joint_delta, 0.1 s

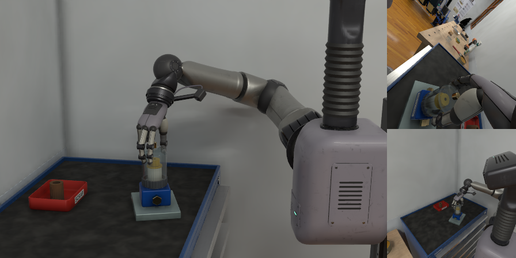R joints 148 84 53 112 -56 -77 -36, 399 -240 131, -1 -2 -100, 43 90 -2, 66, tips 13 0 105, 20 78 106, 5 78 105, -8 34 55. Torso joints 773. Base. Camera 331 1065 532, -1 -97 -25, -100 1 0

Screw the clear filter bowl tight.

R388377538359671368102501t500500500i500500500m500501500r500500500 B500500500
